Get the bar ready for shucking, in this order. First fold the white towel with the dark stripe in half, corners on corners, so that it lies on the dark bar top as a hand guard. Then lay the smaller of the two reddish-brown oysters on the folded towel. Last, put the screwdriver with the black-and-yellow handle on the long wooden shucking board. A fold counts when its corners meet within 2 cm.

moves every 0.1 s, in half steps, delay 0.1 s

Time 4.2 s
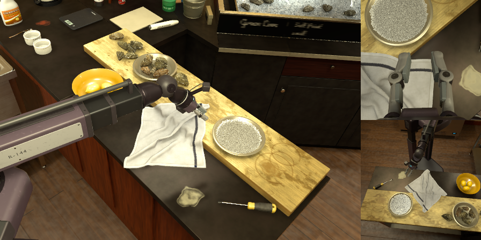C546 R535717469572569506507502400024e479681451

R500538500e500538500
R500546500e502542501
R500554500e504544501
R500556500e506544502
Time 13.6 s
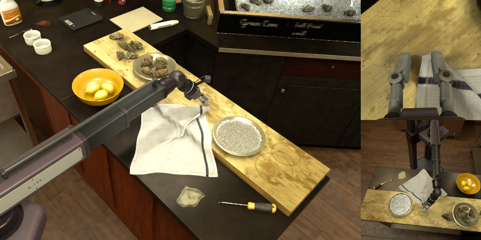C546 R547765538573568506507502400024e494730515

hold
hold
hold
R500506497498500506500
R499514494498500512500
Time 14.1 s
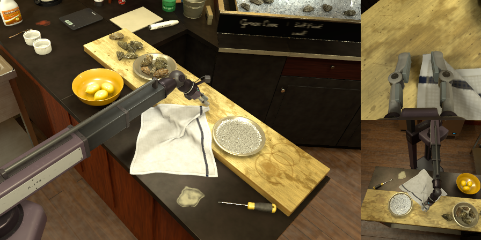C546 R547765538573568507507502400024e494730515

R499516492499500514500
R498516490499500514500
R498514493500500513500
R498512496498500512500
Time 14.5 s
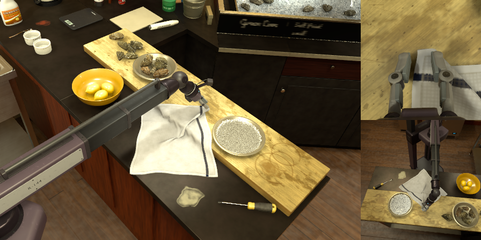C546 R546768537565575506507502400024e497730514

R498510499500500510500
R500508500500500510500
R500508500498500509500
R500508500499500507492
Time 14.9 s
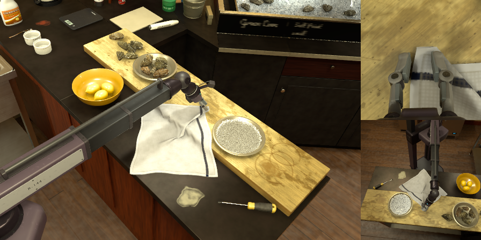C546 R546770536560580506507502400024e500730514

R499506502499500504500
R500504503500500503486
hold
R502504504502500501495
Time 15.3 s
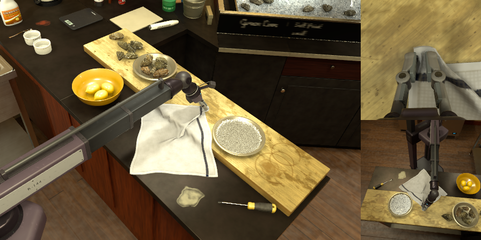C546 R546771536558581505507501400008e501730514

R500502503
hold
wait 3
R506498502501500496500
R510492503502500491500
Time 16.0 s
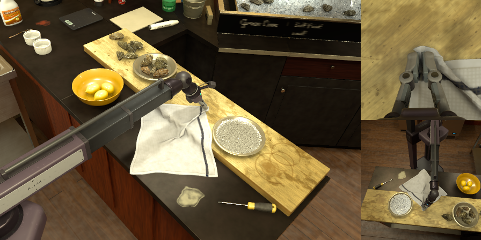C546 R545771536558582505507501400004e501730514

R512488504500500487500
R510484503501500486500
R510482503503500484500
R512484502501500486500
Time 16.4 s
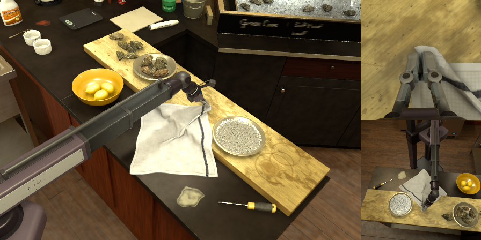C546 R548769537564576506507502400003e500730514

R510484503502500488500
R509486502500500490500
R504492501501500493500
hold
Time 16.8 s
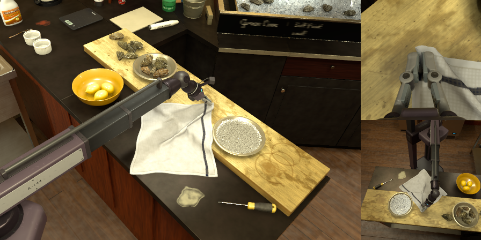C546 R550765537571570506507502400003e499730514

hold
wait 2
R500496500
R500484500e500484500
R500466500e500468500
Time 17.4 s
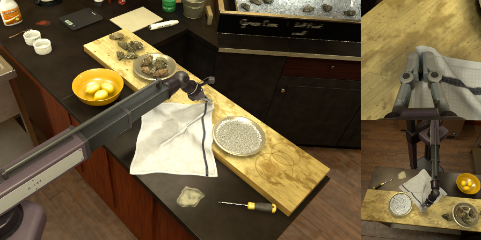C546 R550765537572569507507502400003e498730514

R500452500e497458500
R500444500e496456499
R500444500e496456499
R500446500e497458500
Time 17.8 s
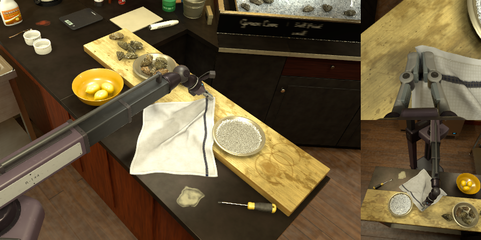C546 R550756537573568507507502400003e498721514

R500452500e500458500
R500462500e504458501
R500478500e504474501
hold
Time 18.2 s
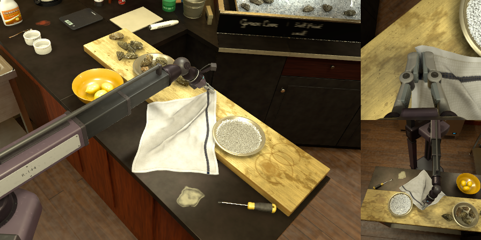C546 R550746537572569507507502400003e498711514

hold
hold
hold
R489498486500502497500
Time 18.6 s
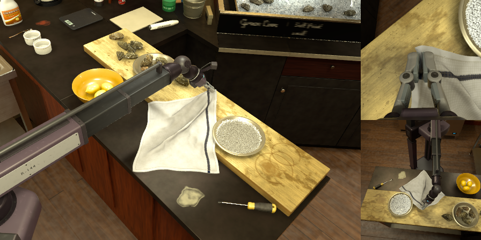C546 R550746537572569507507502400003e498710514

R471496469501504496500
R455492451501504496500
R447490439501506493500
R440490434501508493500
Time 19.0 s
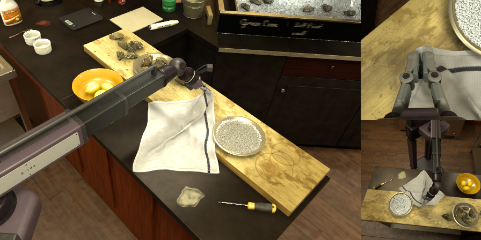C546 R545745531574568505505502400003e492710509

R436490433501508493500
R438490437501506493500
R439492438499506494500
R442492435498508493500
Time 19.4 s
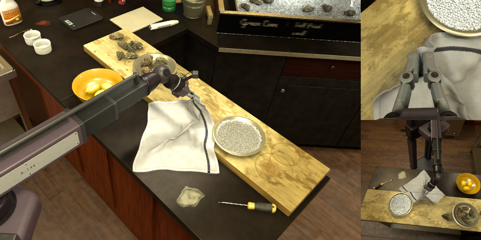C546 R531743516578563502500503400003e477710495

R443490433499510492500
R451490430501510493500
R464492424499512494500
R477492420499516494500
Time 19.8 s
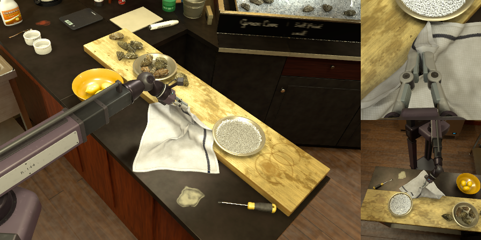C546 R519740502581559496493503400003e463710483

R489492419499520494500
R497494421498520496500
R506496423498522496500
R513498426500522497500
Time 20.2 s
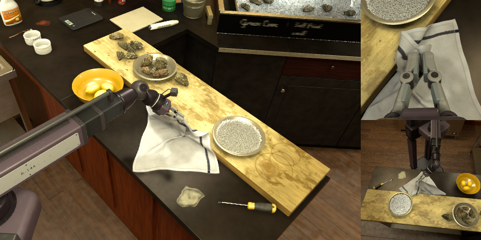C546 R516739483582556485480503402003e459710471

R519498428500522500500
R530502437500522503500
R543508447501524506500
R552512457502522507500
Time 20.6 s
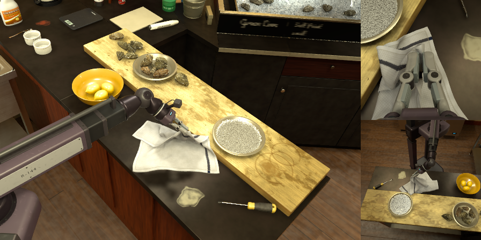C546 R521739468578556472465503407003e463710463

R556514463504520508500
R555514464504520508500
R553514466504520508500
R547510471504518508500
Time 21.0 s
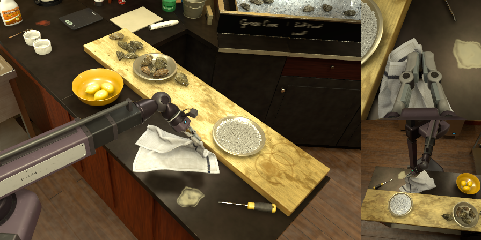C546 R533742459569561462450503414003e478710461

R536508478503514505500
R519504489
hold
hold
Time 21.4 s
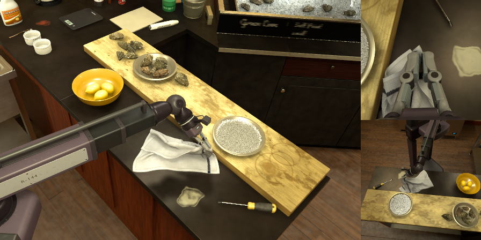C546 R541744454563565457441502419003e489711460

hold
hold
hold
R501504514502500504500
R503508531503500505500
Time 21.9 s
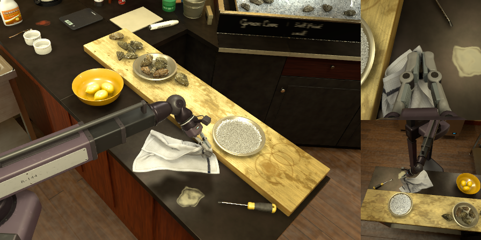C546 R541744454563565457441502419003e489711460

R502510548505500507500
R498510557505500507500
R488506560503500505500
R479502555
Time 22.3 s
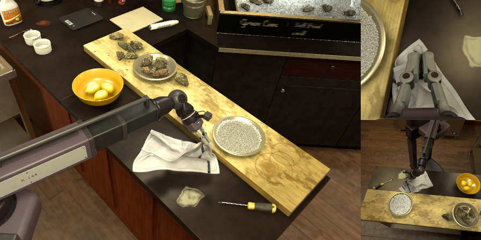C546 R541746463560569459441502419003e491711467

R469496552498500499500
R464494548
R470494540500500497500
R481496526498500496500
